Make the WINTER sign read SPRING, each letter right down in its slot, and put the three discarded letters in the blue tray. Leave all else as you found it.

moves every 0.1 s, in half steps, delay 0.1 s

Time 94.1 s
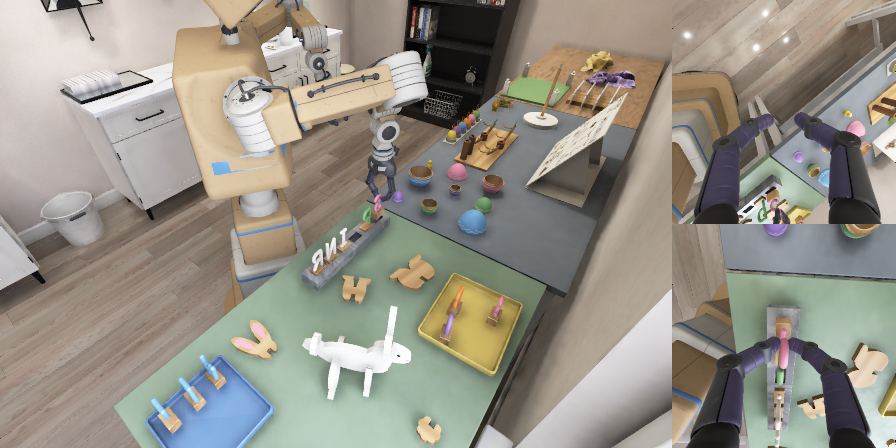C542 R529670470502600502578500437006t500489646i500511647e528566426 L498650565533594509589466529023t500520646i500480647e455564603

R494510500496498496500
R494508498
R494504494
R494500490
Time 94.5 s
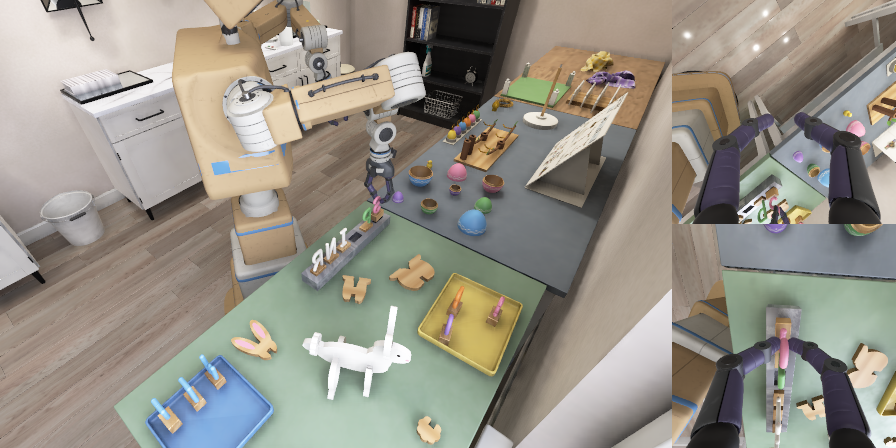C542 R528672470504600500578497438006t500489646i500511647e527567428 L498650566533594509589466529023t500520646i500480647e455564603

R494500492
hold
R500504500498500500500
R502506502496500502500
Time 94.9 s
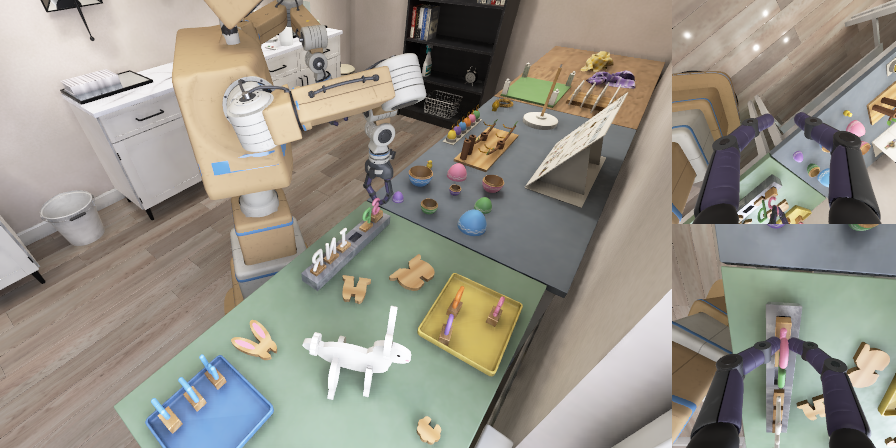C542 R528673470504600500578497438006t500489646i500511647e527567428 L498650565533594509589466529023t500520646i500480647e455564603

hold
hold
hold
R504502504492500506500
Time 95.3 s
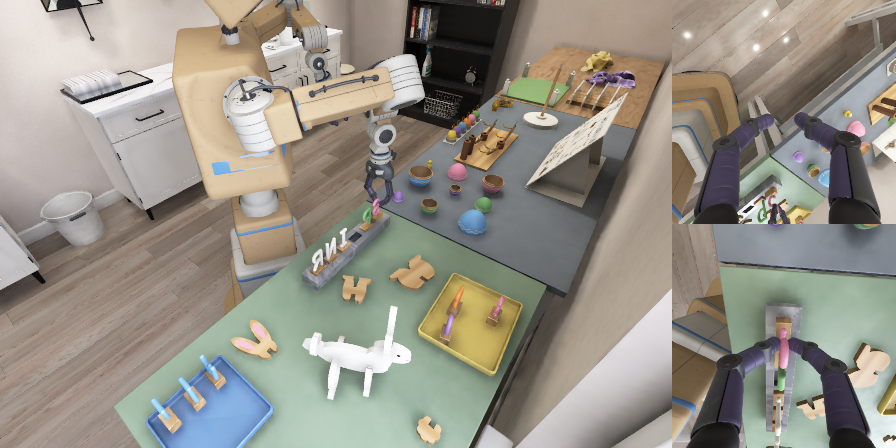C542 R528674470503600499578497438006t500489646i500511647e527568430 L498650565533594509589466529023t500520646i500480647e455564603

R508506508486500510500
R506508510486500510500
R502508506492500506500
R500508500496500502500e500522512
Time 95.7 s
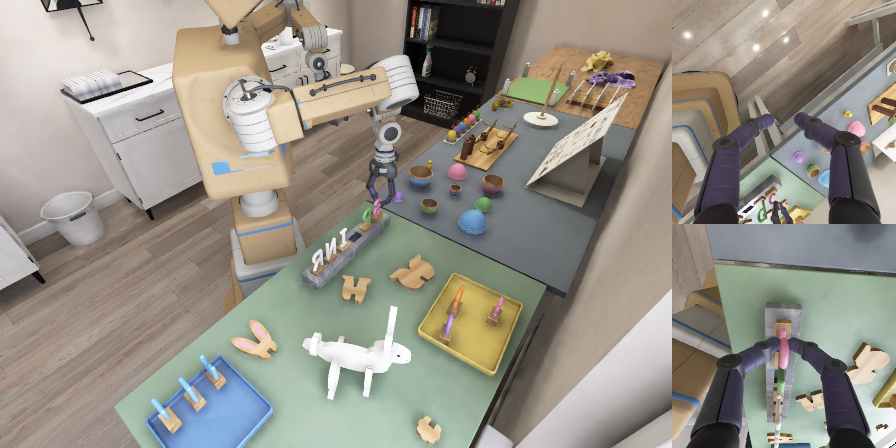C542 R529676472496599490578497438006t500489646i500511647e525571437 L498651566533594509589466529023t500520646i500480647e455564603

R500506496
hold
R498502498
hold
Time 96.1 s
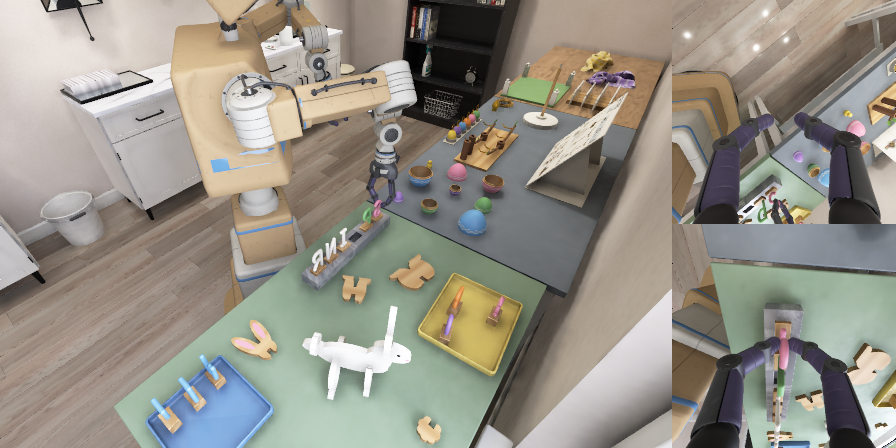C542 R529677472496599489579496438006t500489646i500511647e525573437 L498650565533594509589466529023t500520646i500480647e456563603

hold
R498498498
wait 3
Rt500504498i500493497
Rt500502499i500497499
Rt500499500i500501500
Rt500497500i500503500
Rt500495500i500505500
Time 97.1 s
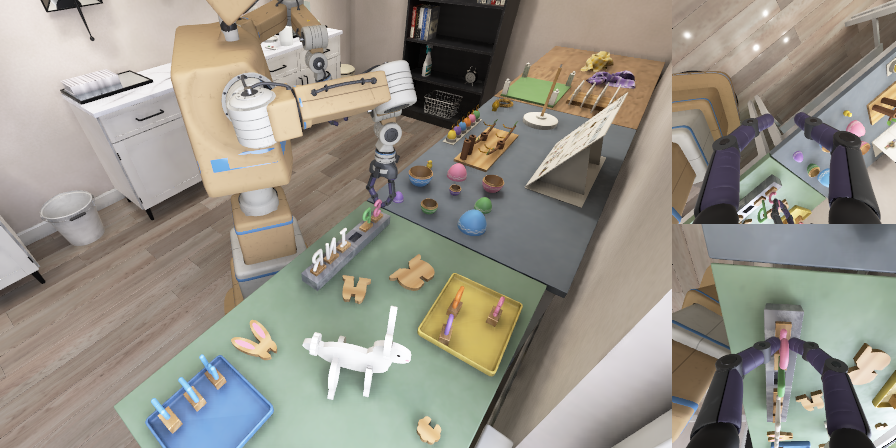C542 R529677472496599489579496438009t500487646i500513647e525573437 L498650565533594509589466529023t500520646i500480647e456563603

Rt500492500i500508500
Ri500506500
hold
R500496496t500499500
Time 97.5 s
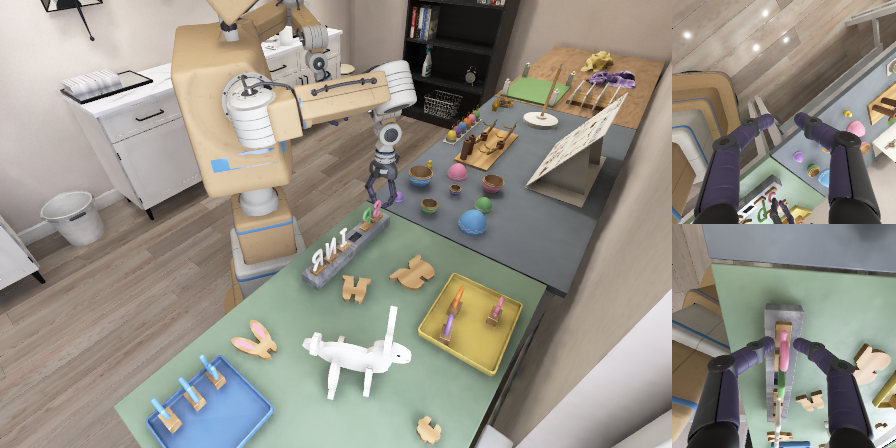C542 R529677472496599489579496438023t500480646i500519647e525573437 L498650566533594509589466529023t500520646i500480647e456563603

R500482496
R498462496500502500500
R500450490500514500500
R504448482498528498500
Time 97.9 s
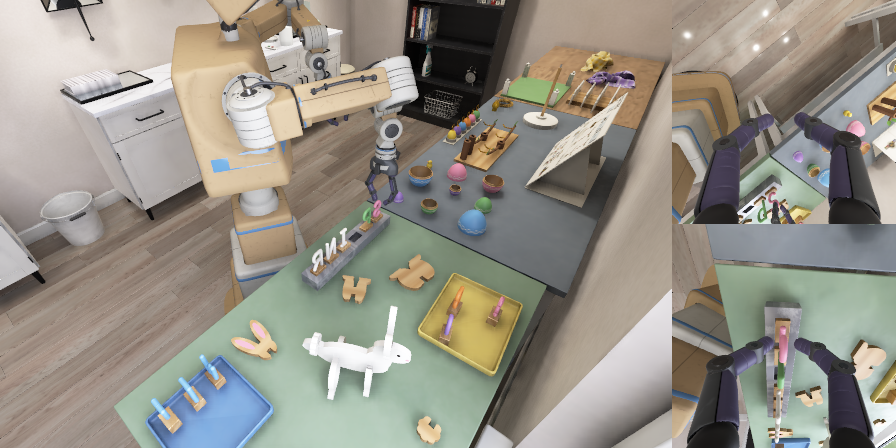C542 R530671471496599490576496435024t500480646i500520647e526569435 L498650566533594509589466529023t500520646i500480647e456563603

R511458460496552496500
R517470438496574492500
R521482426496590490500
R521490428494594490500
